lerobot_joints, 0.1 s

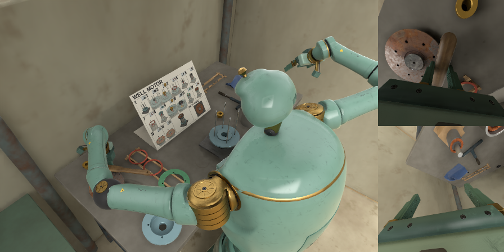R joints 77 125 -58 118 -108 70 -172, 341 -610 299, 55 -27 -79, 44 90 0, 110. L joints 81 40 -74 63 109 -105 -85, 605 337 47, 0 -1 -100, 64 -77 0, 29. Torso joints 277. Base. Camera -131 476 952, 55 -45 -70, -65 -76 -1
{"right_j1.pos": 76.6, "right_j2.pos": 125.2, "right_j3.pos": -58.3, "right_j4.pos": 118.0, "right_j5.pos": -108.4, "right_j6.pos": 70.2, "right_j7.pos": -172.2, "right_grip.pos": 100, "left_j1.pos": 80.8, "left_j2.pos": 39.5, "left_j3.pos": -73.7, "left_j4.pos": 62.8, "left_j5.pos": 108.6, "left_j6.pos": -104.8, "left_j7.pos": -85.4, "left_grip.pos": 27, "t1.pos": 277.4, "forward.pos": 0.0, "left.pos": 0.0, "turn_left.pos": 0.0}

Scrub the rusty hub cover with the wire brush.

{"right_j1.pos": 76.6, "right_j2.pos": 125.2, "right_j3.pos": -58.2, "right_j4.pos": 118.0, "right_j5.pos": -108.3, "right_j6.pos": 70.2, "right_j7.pos": -172.2, "right_grip.pos": 100, "left_j1.pos": 80.1, "left_j2.pos": 40.0, "left_j3.pos": -73.8, "left_j4.pos": 64.9, "left_j5.pos": 107.9, "left_j6.pos": -104.0, "left_j7.pos": -83.9, "left_grip.pos": 1, "t1.pos": 277.0, "forward.pos": 0.0, "left.pos": 0.1, "turn_left.pos": 0.0}
